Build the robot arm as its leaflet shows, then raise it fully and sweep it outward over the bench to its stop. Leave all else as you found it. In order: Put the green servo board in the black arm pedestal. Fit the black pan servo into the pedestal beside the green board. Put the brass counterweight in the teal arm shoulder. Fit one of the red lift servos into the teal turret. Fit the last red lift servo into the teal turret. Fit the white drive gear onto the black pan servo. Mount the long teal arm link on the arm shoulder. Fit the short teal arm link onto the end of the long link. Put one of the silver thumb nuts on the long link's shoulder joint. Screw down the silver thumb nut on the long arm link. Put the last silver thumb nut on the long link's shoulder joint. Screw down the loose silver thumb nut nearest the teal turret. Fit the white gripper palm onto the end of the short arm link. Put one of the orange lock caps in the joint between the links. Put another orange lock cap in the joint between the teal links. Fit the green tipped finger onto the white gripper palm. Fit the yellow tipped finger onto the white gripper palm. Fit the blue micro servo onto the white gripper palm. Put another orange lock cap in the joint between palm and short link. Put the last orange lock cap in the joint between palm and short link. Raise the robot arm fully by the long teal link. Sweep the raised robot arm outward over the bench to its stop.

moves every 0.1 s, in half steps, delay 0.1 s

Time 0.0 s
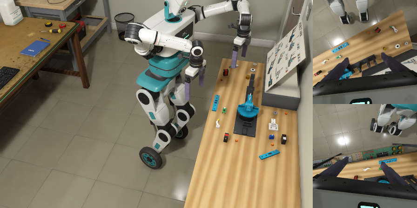C542 R539762564500600500558500581128e467674569 L610761630500600500558500581128e618703704

hold
B499500497
B495500488
B491500476
B486500463
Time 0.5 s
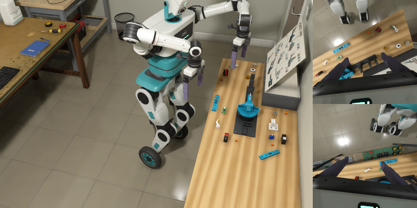C542 R536762564500600500560500580128e465674570 L608761628500600500560500580128e618703703

R496500500 L498498498 B482501453
L498500498 B479501444
R498498500 B477502436
L498500500 B474502430
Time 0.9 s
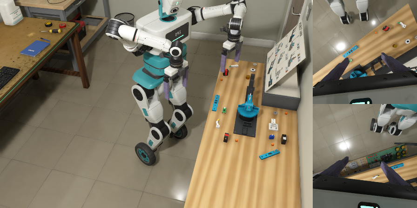C542 R511762566500600500572500570128e444674581 L592761618500600500572500570128e614703691

B472502426
R498500500 B472502424
B472502423
B473502425
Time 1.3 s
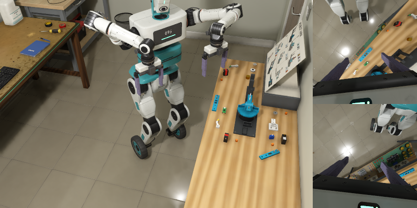C542 R476762574501600500586500552128e415675604 L567761607500600500586500552128e605703674

B474502429
B476501435
B479501443
R502500500 B482501452
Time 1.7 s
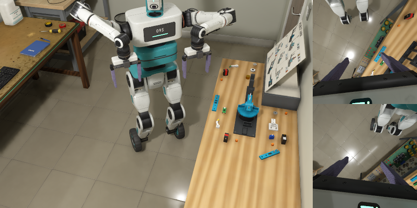C542 R446762589501600500595500533128e392675632 L542761602500600500594500533128e593703659

B486501462
B490500473
R502500498 B494500485
R504500498 L504500500
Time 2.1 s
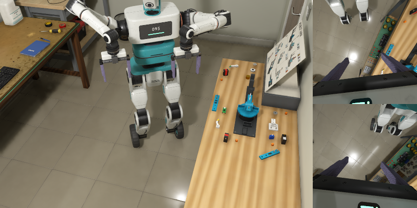C542 R433762599500600500597500523128e382675650 L529761602500600500597500523128e585703652

L504500500
hold
hold
hold
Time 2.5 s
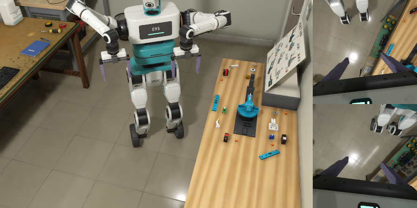C542 R433762599500600500597500522128e382674651 L530761602500600500597500522128e585703652

hold
hold
L506504497500490500460
L511506495500480500460
L517510492500466500460
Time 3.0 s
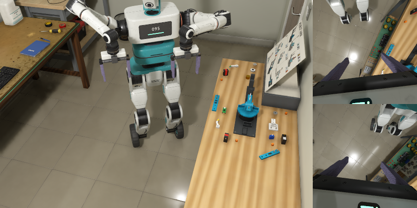C542 R433762599500600500597500522128e382674651 L530761602500600500597500525128e585703652

L523514491500454500460
L533520486500438500460
L542524481500426500460
L550530478500420500460
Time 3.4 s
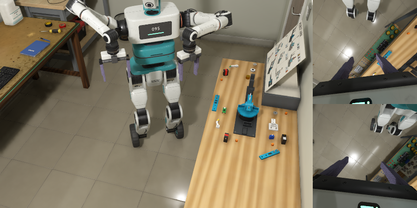C542 R433762599500600500597500522128e382674651 L535764600500600500582500557087e587704653

L556534478500416500473e517504512
L562538477500416500500
L564538475498416500500
L565542472500416500500
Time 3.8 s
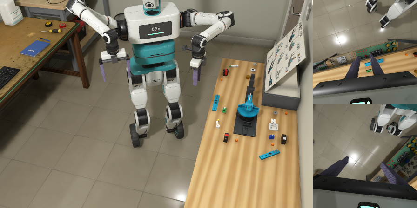C542 R433762599500600500597500522128e382674651 L547771595500600500533500594038e591706656

L567544470500418500500
L569546470500418498500
L569546472500416498500
L565546468498416498500
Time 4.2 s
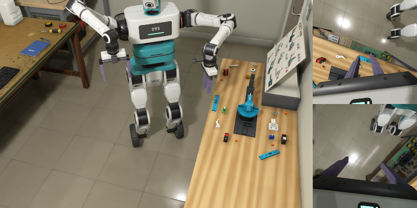C542 R433762599500600500597500522128e382674651 L562781589500600501471499596038e594711657

L561544467498418500500e497516492
L557542469498418500500
L554542476500422498500
L548540480500434498500
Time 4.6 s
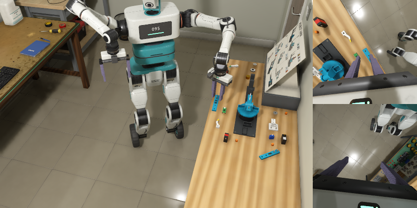C542 R433761599500600500597500522128e382674651 L576791582499600500419499559038e593715655

L542538483498448500500
L531534486498470500500
L519530492
L509522495500500498500
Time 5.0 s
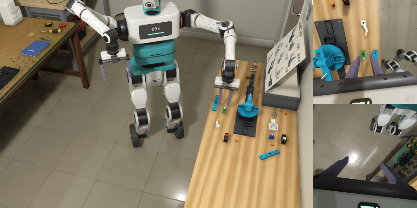C542 R433761599500600500597500522128e382674651 L585799579499600500403499524038e592721653

L504512498
L500506500
hold
hold
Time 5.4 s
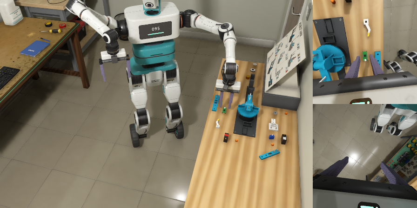C542 R433762599500600500597500522128e382674651 L586802578500600500403500524038e592722652

hold
L500512504500504500500
L499526506500508500500
L499534506500508500500
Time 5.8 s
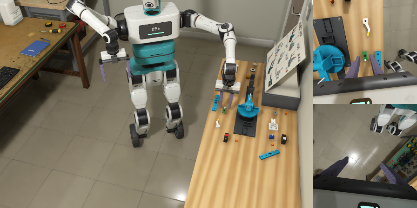C542 R433762599500600500597500522128e382674651 L586804579500600500403500525038e592723652

L500530502
L502522500
L502512500
L500504500
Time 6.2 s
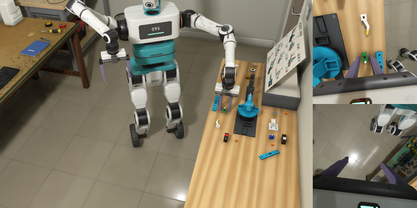C542 R433762599500600500597500522128e382674651 L586810579500600500404500528038e592726652

hold
hold
L500500500500500500462
hold
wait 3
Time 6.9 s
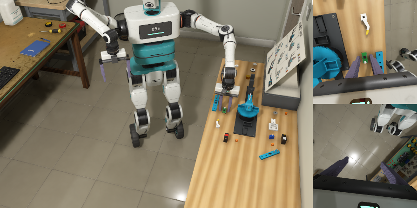C542 R433762599500600500597500522128e382674651 L586810579500600500404500528027e592726652

hold
L500498500
L498486500
L498470500
L500450500
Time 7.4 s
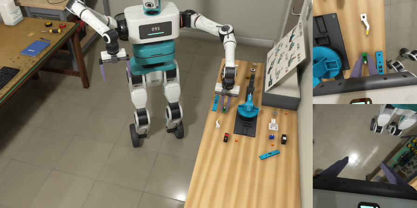C542 R433762599500600500597500522128e382674651 L586809579500600500404500528019e592725653

L500436502
L502422500
L502418500
L502430500
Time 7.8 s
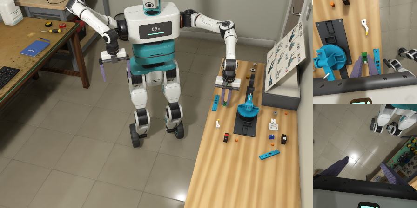C542 R433762599500600500597500522128e382674651 L586796579500600500404500528019e593719654

L500452502
L500470502
L500482500
L500490498
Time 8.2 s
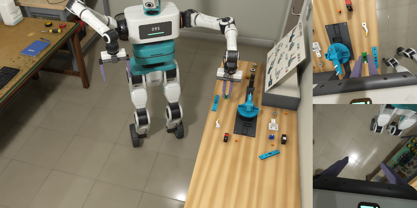C542 R433762599500600500597500522128e382674651 L586784580500600500404500528019e593714655

L500498500
hold
hold
hold
B506500500
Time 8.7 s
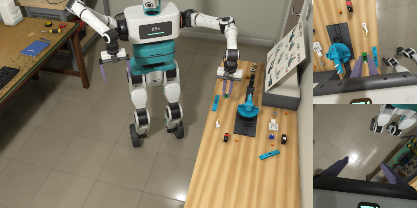C542 R433762599500600500597500522128e382674651 L586783580500600500404500528019e592714655

B515500500
B526500499
B536500499
B545500499
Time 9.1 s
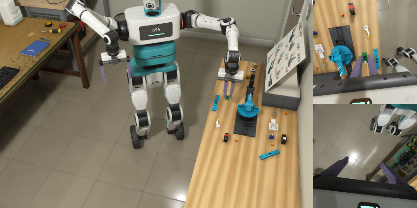C542 R434761594500600500598500522128e383674645 L588783574500600500404500528019e594714649

B552500498
B558500498
B562500498
B565500498
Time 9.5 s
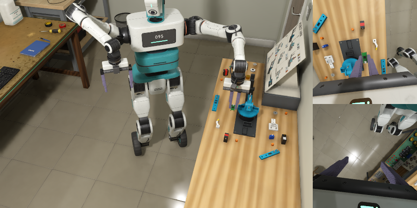C542 R439761572500600500598500522128e388674624 L592783552500600500404500529019e598714626

B567500498
B566500498
B563500498
B559500498
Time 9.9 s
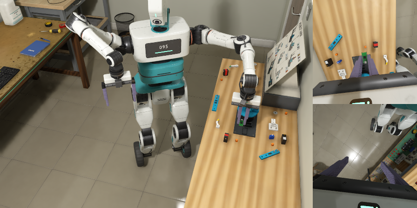C542 R444762544500600500598500521128e394674596 L597783522500600500404500529019e604714597

B554499498
B547499499
B539500499
B529501499
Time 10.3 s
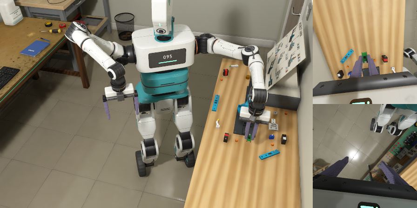C542 R449762520500600500598500521128e398674573 L601783498500600500405500530019e609714573

B519500499
L500498502498500500500
hold
L498496502
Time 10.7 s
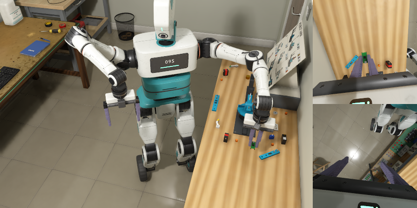C542 R450762512500600500598500520128e400674564 L603783489500600500405500530019e611714564

hold
hold
hold
hold
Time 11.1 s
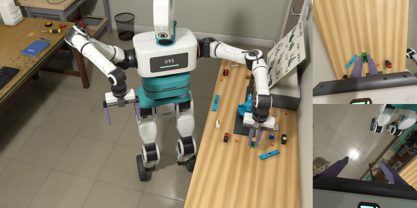C542 R450762512500600500598500520128e400674565 L603783489500600499405500530019e611714565

L501504512
L503510524
L505514540
L506518554
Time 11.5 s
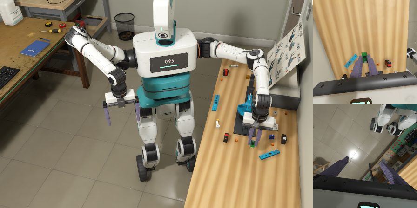C542 R450762512500600500598500520128e400674565 L603784492500600499405500530019e613714567

L510526571
L512534585
L511538593502498502500
L509540598
